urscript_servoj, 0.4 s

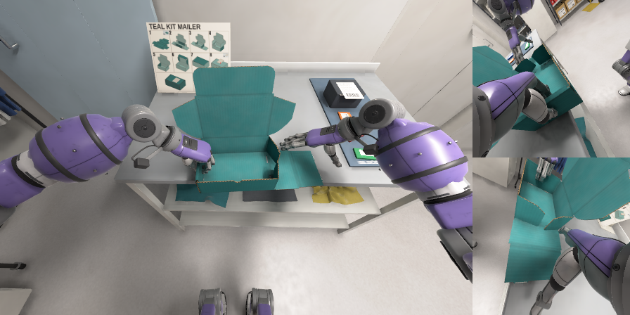R joints 49 44 -21 95 71 -81 -45, 480 -254 859, -4 -11 -99, 42 90 -12, 96, tips 17 -31 114, 27 143 96, 4 155 101, -17 145 97. L joints 71 50 -63 109 80 -61 -40, 433 112 868, 7 6 -100, -8 100 5, 3, tips 13 -37 124, 23 -55 124, 6 -55 123, -11 -44 55. Torso joints 451. Base. Head 0 54. Camera 150 0 1326, 58 0 -81, 0 -100 0
servoj([0.8519, 0.7729, -0.3685, 1.6543, 1.2333, -1.4181, -0.7889]) # right
rq_move(0) # right
set_thumb([0.017, -0.031, 0.114]) # right
set_index([0.027, 0.143, 0.096]) # right
set_middle([0.004, 0.155, 0.101]) # right
set_ring([-0.017, 0.145, 0.097]) # right
servoj([1.2381, 0.8807, -1.1031, 1.9005, 1.4046, -1.0607, -0.6915]) # left
rq_move(247) # left
set_thumb([0.013, -0.037, 0.124]) # left
set_index([0.023, -0.055, 0.124]) # left
set_middle([0.006, -0.055, 0.123]) # left
set_ring([-0.011, -0.044, 0.055]) # left
set_torso([0.451])
set_base([0.000, 0.000, 0.0000])
set_head([0.0007, 0.9508])

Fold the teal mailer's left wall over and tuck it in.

servoj([0.7730, 0.7861, -0.3713, 1.8299, 1.1921, -1.4100, -0.6449]) # right
set_index([0.026, 0.143, 0.096]) # right
set_middle([0.004, 0.155, 0.099]) # right
set_ring([-0.018, 0.145, 0.098]) # right
servoj([1.2382, 0.8804, -1.1034, 1.9007, 1.4047, -1.0614, -0.6898]) # left
rq_move(255) # left
set_thumb([0.019, -0.073, 0.104]) # left
set_index([0.020, -0.039, 0.116]) # left
set_middle([0.005, -0.040, 0.114]) # left
set_ring([-0.010, -0.043, 0.056]) # left
set_base([0.000, 0.000, 0.0001])
set_head([0.0029, 0.9501])
